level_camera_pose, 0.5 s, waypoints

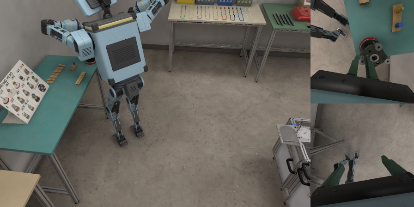R -230 1115 2123, -1 100 -1, 84 1 55, 110. L -594 1140 1900, 0 100 0, -86 0 51, 20. Base. Camera 2107, -1 70 72, 100 2 0
R443779781499600499584501555110 L352785725500600500414500551020 B500500500

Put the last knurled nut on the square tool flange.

R442779781500600500584500555110 L351788725500600500414500552000
